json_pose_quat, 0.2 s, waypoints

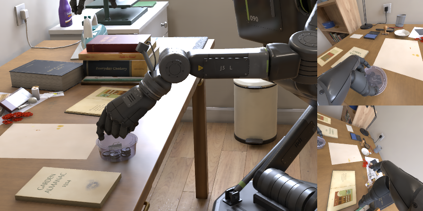R 547 -236 1038, 0 0 -100, 100 0 0, 96, tips 15 -12 123, 21 106 124, 4 106 125, -13 107 122, -28 104 102. L 707 140 811, 0 -46 -89, -100 0 0, 43, tips 15 -7 124, 15 -86 125, 6 -43 74, -10 -40 66, -21 -39 59. Camera 1223 1179 1306, -49 -80 -35, -84 54 -6
{"right": {"position": [0.547, -0.236, 1.038], "rotation": [0.001, -0.707, -0.707, 0.001], "gripper": 0.096, "thumb": [0.015, -0.012, 0.123], "index": [0.021, 0.106, 0.124], "middle": [0.004, 0.106, 0.125], "ring": [-0.013, 0.107, 0.122], "little": [-0.028, 0.104, 0.102]}, "left": {"position": [0.707, 0.140, 0.811], "rotation": [0.168, 0.687, -0.687, 0.168], "gripper": 0.043, "thumb": [0.015, -0.007, 0.124], "index": [0.015, -0.086, 0.125], "middle": [0.006, -0.043, 0.074], "ring": [-0.010, -0.040, 0.066], "little": [-0.021, -0.039, 0.059]}}

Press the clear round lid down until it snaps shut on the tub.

{"right": {"rotation": [0.002, -0.707, -0.707, 0.000]}, "left": {"position": [0.706, 0.139, 0.812], "rotation": [0.108, 0.699, -0.699, 0.105], "gripper": 0.042, "thumb": [0.015, -0.008, 0.124], "index": [0.015, -0.084, 0.125], "middle": [0.006, -0.044, 0.074]}}
